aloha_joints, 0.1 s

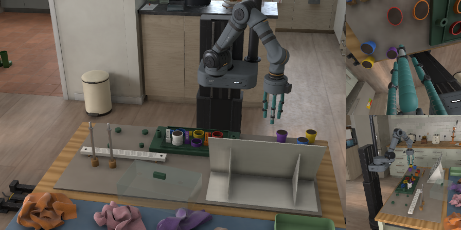R joints -1 -56 23 116 -12 47 15, 388 277 147, -1 0 -100, 51 -86 0, 55. Torso joints 830. Base. Camera 2207 186 1141, -86 -17 -48, -19 98 -2
[-0.024, -0.981, 0.406, 2.033, -0.205, 0.821, 0.254, 0.43, 0.830, 0.000, 0.000, 0.000]

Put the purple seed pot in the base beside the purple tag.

[-0.091, -0.994, 0.484, 1.997, -0.187, 0.764, 0.347, 0.52, 0.830, 0.000, 0.000, 0.000]
